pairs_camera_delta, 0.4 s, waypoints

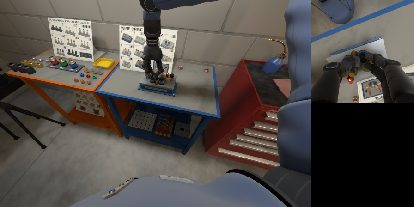R -12 -179 687, 0 63 77, -79 -48 39, 11, tips 0 -17 177, 15 16 178, -15 16 178. Base. Camera 536, 0 -63 -77

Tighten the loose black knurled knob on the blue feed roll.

position x=-1 y=-1 z=-3 rotation rx=-0.1 ry=+22.1 rz=+27.3 grip=-6 thumb thumb_x=+0 thumb_y=+2 thumb_z=-1 index index_x=+0 index_y=-2 index_z=-1 middle middle_x=+0 middle_y=-3 middle_z=-1 | base forward=+0 left=+0 turn_left=+0.0
